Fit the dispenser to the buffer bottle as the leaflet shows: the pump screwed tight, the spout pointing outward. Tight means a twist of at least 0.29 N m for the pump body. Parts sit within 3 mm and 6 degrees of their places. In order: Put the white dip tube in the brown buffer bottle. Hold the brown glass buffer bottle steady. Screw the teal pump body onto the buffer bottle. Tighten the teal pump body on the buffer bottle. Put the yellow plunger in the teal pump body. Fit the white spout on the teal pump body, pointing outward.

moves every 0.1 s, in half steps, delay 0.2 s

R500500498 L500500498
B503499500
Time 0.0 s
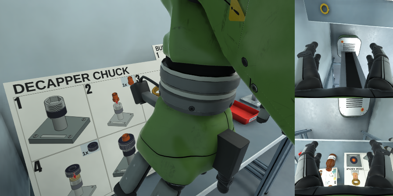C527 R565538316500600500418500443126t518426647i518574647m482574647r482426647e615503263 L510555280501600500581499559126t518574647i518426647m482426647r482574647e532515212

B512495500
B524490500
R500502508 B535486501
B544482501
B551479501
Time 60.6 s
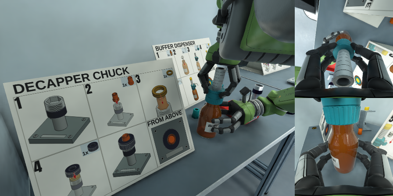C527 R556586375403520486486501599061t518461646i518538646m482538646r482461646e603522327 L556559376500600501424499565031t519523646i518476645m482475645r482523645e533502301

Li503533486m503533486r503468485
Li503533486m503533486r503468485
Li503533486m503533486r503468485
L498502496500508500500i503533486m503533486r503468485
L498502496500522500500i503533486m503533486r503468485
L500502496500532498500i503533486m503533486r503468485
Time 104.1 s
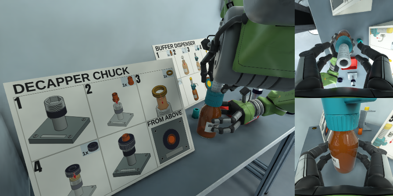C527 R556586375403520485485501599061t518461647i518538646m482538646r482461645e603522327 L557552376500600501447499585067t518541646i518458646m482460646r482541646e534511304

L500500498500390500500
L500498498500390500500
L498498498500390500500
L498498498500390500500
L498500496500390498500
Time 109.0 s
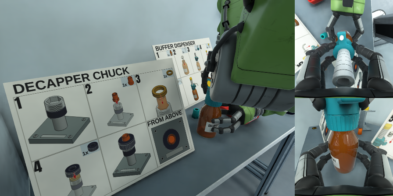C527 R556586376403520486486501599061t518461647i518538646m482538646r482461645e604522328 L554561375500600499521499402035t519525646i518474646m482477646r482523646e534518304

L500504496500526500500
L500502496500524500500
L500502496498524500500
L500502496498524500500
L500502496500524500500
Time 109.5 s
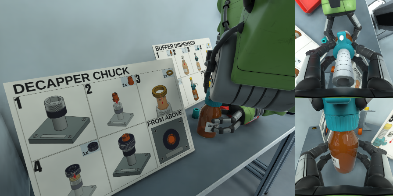C527 R556586375403520486486501599061t518461647i518538646m482538646r482461645e604522328 L554561375499600499499499400035t519525646i518474646m482477646r482523645e534518303

L500502496500524500500
L500502496500524500500
L500502496500524500500
L500504496500524500500
L500504496500524500500
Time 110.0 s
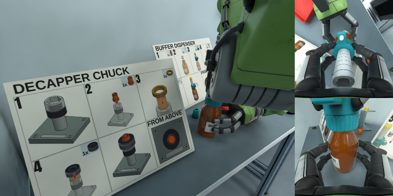C527 R556586375403520486486501599061t518461647i518538646m482538646r482461645e604522328 L554561375499600500477499403035t519525646i518474646m482477646r482523646e534518304

Rt501525495i499462488m499462489r499538488 L500502494500524500500
Ri499462488m499462489r499538488 L500502494498524500500
Ri499462488m499462488r499538488 L500502496498524500500
L500504496500524500500t499478492i501535485m501532486r501467485
L498504494500524500500i501535485m501532486r501467485
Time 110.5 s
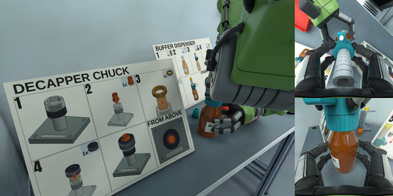C527 R556586375403520486485501599061t519461647i518538646m482538646r482461645e604522328 L554561376499600499457499410035t519525646i518474646m482477645r482523646e534518303

L498502494500524500500i501535485m501532486r501467485
L500502496500524500500i501535485m501532486r501467485
L500504496500524500500i501535485m501532486r501467485
L498504496500524500500i501535485m501532486r501467485
L498502494498524500500i501535484m501532486r501467485
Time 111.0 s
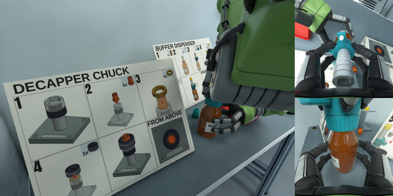C527 R556586375403520486485501599061t519461647i518538646m482538646r482461645e604522328 L555561376499600500437500423035t519525646i518474646m482477646r482523645e534517303

L500502494498524500500i501535484m501532486r501467485
L500504496500524500500i501535484m501532486r501467485
L498504496500524500500i501535485m501532486r501467485
L498502494500526500500i502535485m502532486r501467485
L498504494500526500500i502535485m502532486r502467485
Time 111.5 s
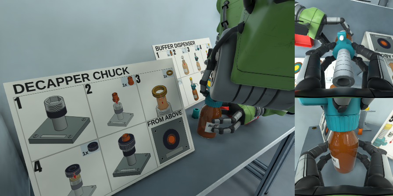C527 R556586375403520486485501599061t519461647i518538646m482538646r482461645e604522327 L555561376499600500423500436035t519525646i518474646m482477646r482523645e534517303

L500504496500524500500i502535485m502532486r502467485
L500504496500524502500i502535485m502532486r502467485
L498504494500524502500i502535485m502532486r502467485
L498502494498524500500i502535485m502532486r502467485
L498504494498524500500i502535485m502532486r502467485
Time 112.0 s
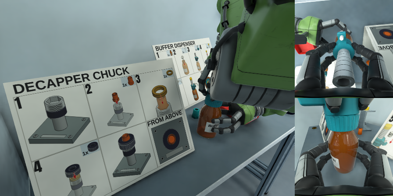C527 R556586375403520486485501599061t519461647i518538646m482538646r482461645e603522328 L555561376499600501411499455035t519525646i518474646m482477646r482523646e534517303

L498504496500524500500i502535484m502532486r502467485
L498504494500524500500i502535485m502532486r502467485
L498504494500524500500i502535485m502532486r502467485
L498504494498524500500i502535484m502532486r502467485
L498504494498524500500i502535484m502532486r502467485
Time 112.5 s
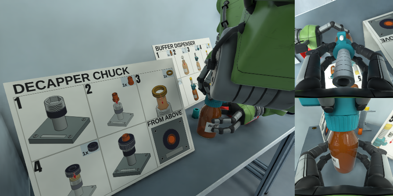C527 R556586375403520486485501599061t519461647i518538646m482538646r482461645e603522327 L555561376499600501403499476035t519525646i518474646m482477646r482523645e534517303

L498504496500524500500i502535484m502532486r502467485
R500498500 L498504494500524502500i502535484m502532486r502467485
L498504494500524502500i502535485m502532486r502467485
L498504494500524500500i502535484m502532486r502467485
L498502494498524500500i502535484m502532486r502467485
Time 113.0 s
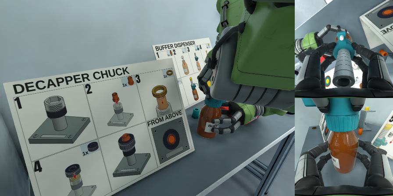C527 R556586375403520486485501599061t519461647i518538646m482538646r482461645e603522327 L555561376499600501400499497035t519525646i518474646m482477646r482523646e534517303

L498504494498524500500i502535484m502532486r502467485
L498504496500524500500t498478492i502535484m502532486r502467485
L498504496500524500500i502535484m502532486r502467485
L498504494500524502500i502535484m502532486r502467485
L498504494500524502500i502535484m502532486r502467485
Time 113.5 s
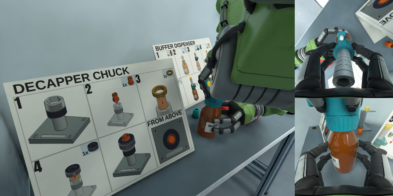C527 R556586375403520486485501599061t519461647i518538646m482538646r482461645e603522327 L556561376500600501402499519035t519525646i518474646m482477646r482523645e534516303

L498504496500524500500i502535484m502532485r502467485
L498504496498524500500i502535484m502532485r502467485
L496502494498524500500i502535484m502532485r502467485
L498504494500524500500i502535484m502532485r502467485
L498504496500524500500i502535484m502532485r502467485
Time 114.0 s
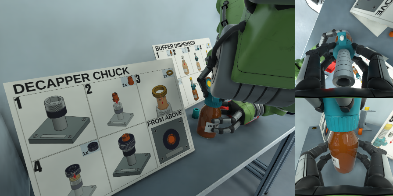C527 R556586375403520486485501599061t519461647i518538646m482538646r482461645e603522327 L556561376500600501409499542035t518526646i518474646m482477645r482523645e534516303

L498504496500518500500i502535484m502532485r502467485
Li502535484m502532485r502467485
Li502535484m502532485r502467485
Li502535484m502532485r502467485
Li502535484m502532485r502467485
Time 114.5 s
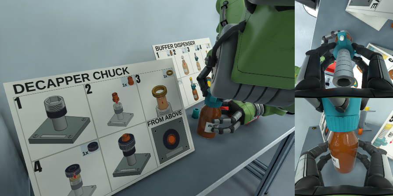C527 R556586375403520486485501599061t519461647i518538646m482538646r482461645e603522327 L556561376500600501415499552035t518526646i518474646m482477645r482523645e534516303

L498504494500506502500i502535484m502532486r502467485
L498504494500516502500i502535484m502532486r502467485
L498504494498522500500i502535484m502532486r502467485
L496504496498524500500i502535484m502532486r502467485
L496504496500524500500i502535484m502532486r502467485
L496504494500524500500i502535484m502532486r502467485
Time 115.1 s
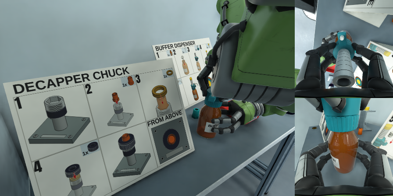C527 R556586375403520486485501599061t519461647i518538646m482538646r482461645e603522327 L556561376500600501422499562035t518526646i518474646m482477645r482523645e534516303

L498504494500524500500i502535484m502532486r502467485
L498504496500524500500i502535484m502532486r502467485
L498504496500524502500i502535484m502532486r502467485
L496502496500524502500i502535484m502532486r502467485
L496504496500524500500i502535484m502532486r502467485
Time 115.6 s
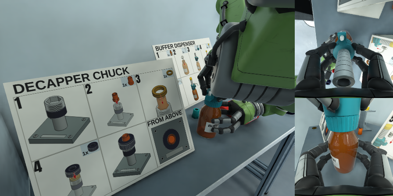C527 R556586375403520486485501599061t519461647i518538646m482538646r482461645e603522327 L556561376500600502439499579035t518526646i518474646m482477645r482523645e534515303

L496504496500524500500i502535484m502532486r502467485
L496504496500524500500i502535484m502532486r502467485
L498504496500524502500i502535484m502532486r502467485
L498504496498524502500i502535484m502532486r502467485
L496502496498524500500i502535484m502532486r502467485
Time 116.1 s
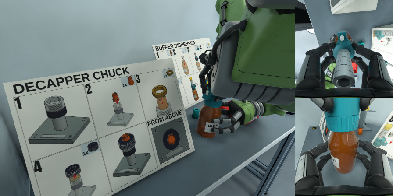C527 R556586375403520486485501599061t519461647i518538646m482538646r482461645e603522327 L556561376501600502455499589035t518526646i518474646m482477645r482523646e534515303

L496504496500524500500i502535484m502532486r502467485
L496504496500524500500i502535484m502532486r502467485
L498504496500524500500i502535484m502532486r502467485
L496504496500524502500i502535484m502532486r502467485
L496502496500524502500i502535484m502532486r502467485
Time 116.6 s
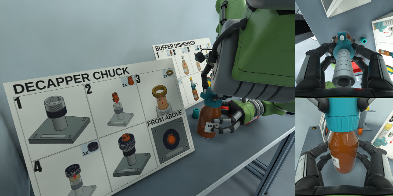C527 R556586375403520486485501599061t519461647i518538646m482538646r482461645e603522327 L557562375501600501476499597035t518526646i518474646m482477646r482523645e534514303

L498504496500524500500i502535484m502532486r502467485
L498504496500524500500i502535484m502532486r502467485
L496502496500524500500i502535484m502532486r502467485
L496502496500524502500i502535484m502532486r502467485
L496504496500524502500i502535484m502532486r502467485
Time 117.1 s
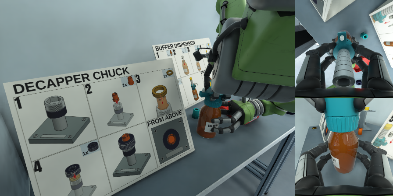C527 R556586375403520486485501599061t519461647i518538646m482538646r482461645e603522327 L557562375501600501497499600035t518526646i518474646m482477645r482523646e534514303

L498504496500524500500i502535484m502532486r502467485
L496504496500524500500i502535484m502532486r502467485
L496504498500524502500i502535484m502532486r502467485
L496504498500524502500i502535484m502532486r502467485
L496504496500524500500i502535484m502532486r502467485
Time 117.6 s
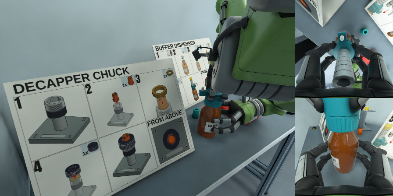C527 R556586375403520486485501599061t519461647i518538646m482538646r482461645e603522327 L557562375501600501519499598035t518526646i518474646m482477645r482523645e534514302

L496502496500524500500i502535484m502532486r502467485
L496502496500524500500i502535484m502531486r502467485
L496504498500524502500i502535484m502531486r502467485
L498504498500524502500i502535484m502531486r502467485
L498502496500524502500i502535484m502532486r502467485
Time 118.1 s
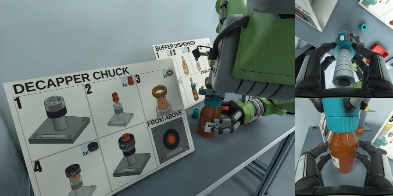C527 R556586375403520486485501599061t519461647i518538646m482538646r482461645e603522327 L556562375502600501540498592035t518526646i518474646m482477645r482523645e533513302

L496502496500524500500i502535484m502532486r502467485
L496504498500524500500i502535484m502531486r502467485
L496504498500524500500i502535484m502531486r502467485
L496502496500524502500i502535484m502532486r502467485
L496502496500524502500i502535484m502532486r502467485
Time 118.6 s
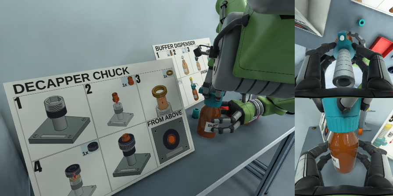C527 R556586376403520486486501599061t519461647i518538646m482538646r482461645e603522328 L556562375502600501559499581035t518526646i518474646m482477645r482523645e534513302

L498504496500524500500i502535484m502531486r502467485
L498504498500524500500i502535484m502531486r502467485
L496502498500524502500i502535484m502531486r502467485
L496502498500524502500i502535484m502531486r502467485
L496504496500524500500i502535484m502531486r502467485
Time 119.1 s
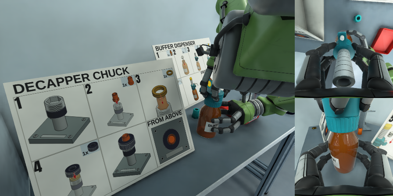C527 R556586376403520486486501599061t519461647i518538646m482538646r482461645e603522328 L556562374502600500575499566035t518526646i518474646m482477645r482523645e534512302

L498502496500524500500i502535484m502531486r502467485
L496502498500524502500i502535484m502531486r502467485
L496504498500524502500i502535484m502531486r502467485
L498502498500524500500i502535484m502531486r502467485
L498502496500524500500i502535484m502531486r502467485
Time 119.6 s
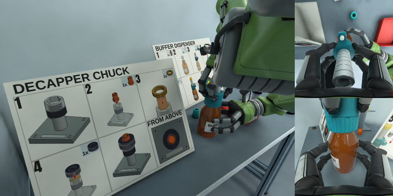C527 R556586376403520486486501599061t519461647i518538646m482538646r482461645e603522328 L556562374501600500587499549035t518526646i518474646m482477645r482523645e534511302

L496502496500524500500i502535484m502531486r502467485
L496504498500524502500i502535484m502531486r502467485
L498504498500524502500i502535484m503531486r502467485
R500498498500500500500 L500498496500494500500i502535484m503531486r502467485
Li502535484m503531486r502467485
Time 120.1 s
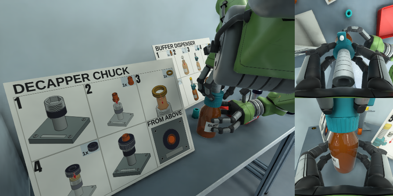C527 R556586376403520486486501599061t519461647i518538646m482538646r482461646e603522327 L556562374501600499596499530035t518525646i518474646m482477645r482523645e534511302

Li502535484m503531486r502467485
Li502535484m503531486r502467485
Li502535484m503531486r502467485
Li502535484m503531486r502467485
L498498498500502500500i502535484m503531486r502467485
L498498498500506500500i502535484m503531486r502467485
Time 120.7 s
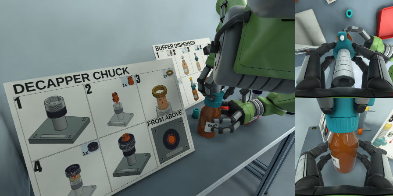C527 R556586376403520486486501599061t519461647i518538646m482538646r482461645e603522327 L556562374502600500594499534035t518526646i518474646m482477645r482523646e534511302

L498498498500508500500i502535484m502531486r502467485
L500500496i502535484m502531486r502467485
Li502535484m502531486r502467485
L500500496500502500500i502535484m502531486r502467485
Li502535484m502531486r502467485
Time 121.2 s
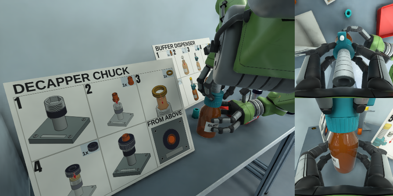C527 R556586376403520486486501599061t519461647i518538646m482538646r482461645e603522327 L556562374502600499595499530035t518526646i518474646m482477645r482523646e533511302

Li502535484m502531486r502467485
L498500498500502500500i502535484m502531486r502467485
L498500498500504500500i502535484m503531486r502467485
L500500498500508500500i502535484m503531486r502467485
L500500498500508500500i502535484m503531486r502467485
L500500498500508500500i502535484m503531486r502467485
